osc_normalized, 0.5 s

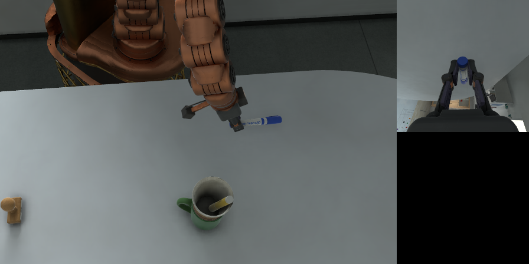R 499 -136 90, 27 23 -93, -78 63 -7, 17. Camera 681 -633 1081, -22 38 -90, 79 61 7

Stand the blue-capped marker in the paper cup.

[0.062, -0.211, 0.501, -0.442, 0.147, 0.285, 1.00]
